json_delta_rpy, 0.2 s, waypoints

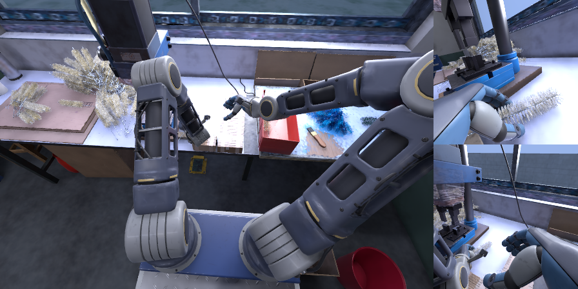R 630 1 995, 0 68 -73, 100 0 0, 54, tips 13 6 104, 18 73 106, 3 73 105, -10 73 102. L 750 187 773, 63 -9 -77, -34 -93 -17, 30, tips 13 -15 105, 18 -58 106, 3 -56 106, -10 -55 102. Camera 134 5 1485, 57 4 -82, 7 -100 0

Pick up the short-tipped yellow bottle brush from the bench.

{"right": {"position": {"x": 0.0, "y": -0.1, "z": 0.0}, "rotation": {"roll": 0.1, "pitch": 0.0, "yaw": -0.4}, "grip": 0.68, "thumb": {"thumb_x": 0.0, "thumb_y": -0.6, "thumb_z": 0.0}, "index": {"index_x": 0.1, "index_y": 0.2, "index_z": -0.1}, "middle": {"middle_x": 0.0, "middle_y": 0.6, "middle_z": 0.0}}, "left": {"position": {"x": -16.3, "y": -6.5, "z": 62.2}, "rotation": {"roll": -0.3, "pitch": -1.0, "yaw": -8.5}, "grip": 0.15, "thumb": {"thumb_x": 1.1, "thumb_y": -22.3, "thumb_z": -5.3}, "index": {"index_x": -0.9, "index_y": 12.6, "index_z": -3.3}, "middle": {"middle_x": 0.0, "middle_y": 4.7, "middle_z": -1.9}, "ring": {"ring_x": 0.0, "ring_y": 3.5, "ring_z": 0.0}}}
